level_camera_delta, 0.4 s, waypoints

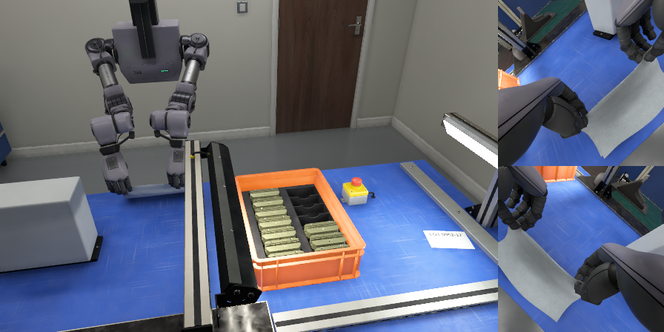R -438 725 1041, -1 97 25, 36 23 -90, 0, tips 16 43 121, 21 56 124, 5 58 124, -12 56 122, -30 56 109. L -271 725 1069, -4 97 23, 3 -23 97, 0, tips 16 -42 122, 21 -56 124, 5 -55 124, -11 -52 122, -29 -53 109. Base. Camera 1645, -1 53 85, 100 2 0

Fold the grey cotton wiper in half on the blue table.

R507537455480503496500t501503499i500498499m500500500r500500500l499501500 L507536456481499500501t501495498i500505498m500502499r500500500l500500500
